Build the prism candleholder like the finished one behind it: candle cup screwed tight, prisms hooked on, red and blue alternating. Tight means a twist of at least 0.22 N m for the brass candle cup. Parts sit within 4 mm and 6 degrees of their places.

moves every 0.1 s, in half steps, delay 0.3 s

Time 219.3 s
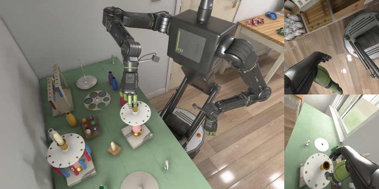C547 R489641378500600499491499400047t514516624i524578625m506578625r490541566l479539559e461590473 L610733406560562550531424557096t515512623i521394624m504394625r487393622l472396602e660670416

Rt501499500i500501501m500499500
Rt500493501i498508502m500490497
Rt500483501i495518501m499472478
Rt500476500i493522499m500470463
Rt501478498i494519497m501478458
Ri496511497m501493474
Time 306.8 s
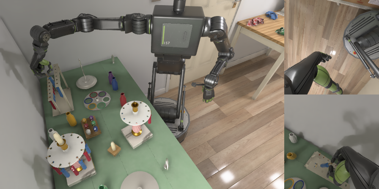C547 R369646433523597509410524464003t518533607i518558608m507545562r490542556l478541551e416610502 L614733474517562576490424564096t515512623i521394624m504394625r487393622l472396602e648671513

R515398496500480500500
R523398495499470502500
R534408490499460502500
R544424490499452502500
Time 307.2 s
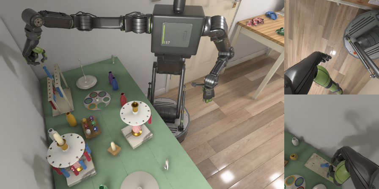C547 R369627432522597510411524461003t518533607i518558608m507545562r490542556l478541551e416606496 L614733474517562576490424564096t515512623i521394624m504394625r487393622l472396602e648671513

R553436488499446502500
R560450489499442502500
R566460490499442502500
R571470490500440500500
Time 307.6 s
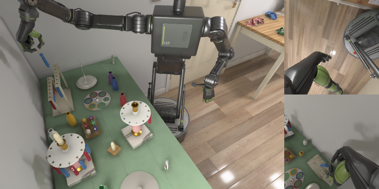C547 R376608431518597514425523437003t518533607i518558608m507545562r490542556l478541551e418600490 L614733474517562576490424564096t515512623i521394624m504394625r487393622l472396602e648672513

R576480490498440499500
R580488491498442499500
R583494490498442499500e498504506
R589500490497442498500e497504510
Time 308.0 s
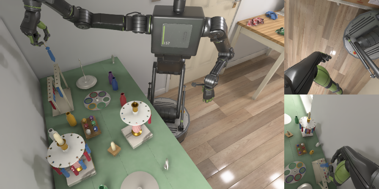C547 R389599429508598519459521411003t518533607i518558608m507545562r490542556l478541551e418598488 L614733474517562576490424564096t515512623i521394624m504394625r487393622l472396602e648672513

R593506487497442498500
R597514488500442497500
R601520489500442497500
R605526487498442496500
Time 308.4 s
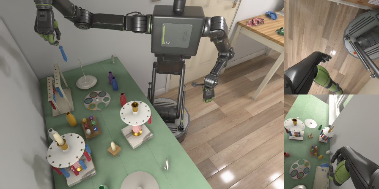C547 R406597427499598519502519402003t518533607i518558608m507545562r490542556l478541551e418599489 L614733474517562576490424564096t515512623i521394624m504394625r487393622l472396602e648671513

R606532485498442496500
R606536485498444496500
R605538484499446494500
R606542482501446496500e505508472
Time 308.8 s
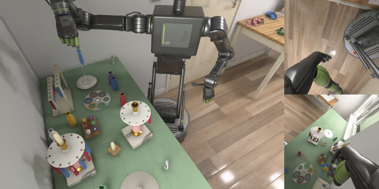C547 R428602424491598516544518412003t518533607i518558608m507545562r490542556l478541551e418601488 L614733474517562576490424564096t515512623i521394624m504394625r487393622l472396602e648671513

R604546481500448497500e508502469
R602550482498450496500e510508463
R600552480499452494500e514512453
R597554478501452496500
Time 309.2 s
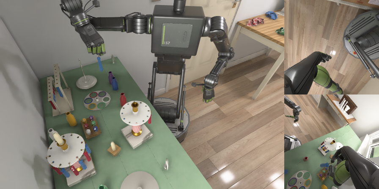C547 R450610420487599510577517438003t518533607i518558608m507545562r490542556l478541551e418603483 L614733474517562576490424564096t515512623i521394624m504394625r487393622l472396602e648671513

R594554479500454497500
R592558477500454497500
R589560475500454497500
R586562473500454497500
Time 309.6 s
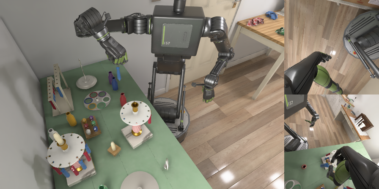C547 R471621416486599504595515471003t518533607i518558608m507545562r490542556l478541551e422605473 L614733474517562576490424564096t515512623i521394624m504394625r487393622l472396602e648672513

R583564473500454497500
R580568471501454496500
R575568467500456497500e559526434
R564566465501458498500
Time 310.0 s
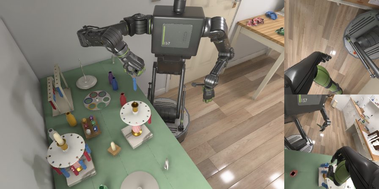C547 R491635409487599499599513506003t518533607i518558608m507545562r490542556l478541551e429610457 L614733474517562576490424564096t515512623i521394624m504394625r487393622l472396602e648672513

R554562465501460498500i501496498r500501499
R536556467500468497500
R518548468498474499500
R500534473498482499500
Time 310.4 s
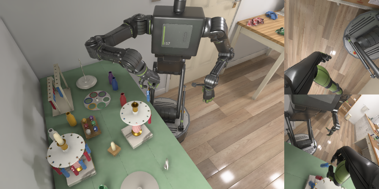C547 R507650402489599496591512539003t518533607i518558608m507545562r490542556l478541551e442616442 L614733474517562576490424564096t515512623i521394624m504394625r487393622l472396602e648672513

R489522477498490499500
R491510489
hold
R499496502
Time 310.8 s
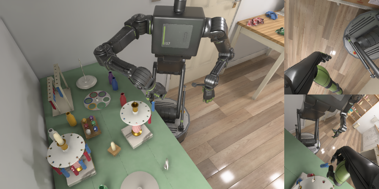C547 R512661394491599494582511557003t518533606i519558608m507545562r490543556l478541551e452621435 L614733474517562576490424564096t515512623i521394624m504394625r487393622l472396602e648672513

hold
hold
R499498502
R498498503
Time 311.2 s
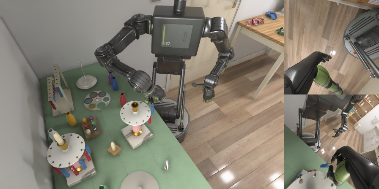C547 R511662392491599494581511558003t518533606i519558608m507545562r490543556l478541551e453622435 L614733474517562577490424564096t515512623i521394624m504394625r487393622l472396602e648672513

R497498505
hold
hold
hold
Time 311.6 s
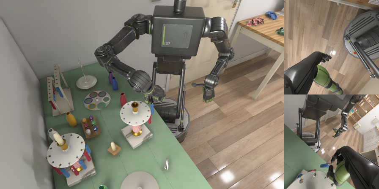C547 R511662392491599494581511558003t518533606i519558608m507545562r490543556l478541551e453622435 L614733474517562577490424564096t515512623i521394624m504394625r487393622l472396602e648672513

R489498492500500503500
R481498482498502506500
R481498482498504506500
R483500486499502504500
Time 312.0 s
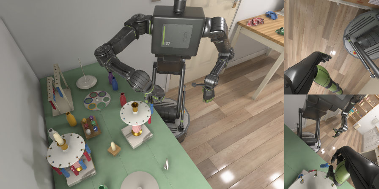C547 R511662393491599494581511558003t518533606i519558608m507545562r490543556l478541551e452622435 L614733474517562576490424564096t515512623i521394624m504394625r487393622l472396602e648672513

R485500490
R487498493
R492498497
R496500499
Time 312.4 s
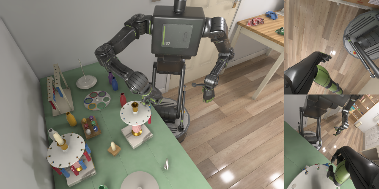C547 R507663389488599493581514556003t517533606i519558608m507545562r490543556l478541551e453621434 L614733474517562576490424564096t515512623i521394624m504394625r487393622l472396602e648672513

R497504500
R499506502
R500506500
R500506500t500504497e500494500
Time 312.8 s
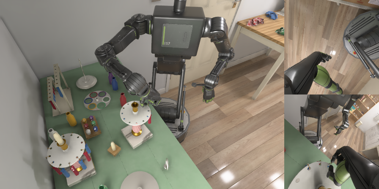C547 R505663387487599493581514557003t517533606i519558608m507545562r490543556l478541551e454621434 L614733474517562577490424564096t515512623i521394624m504394625r487393622l472396602e648672513

R499506502e500498500
R499504502e499500502
R500504503
R499502502
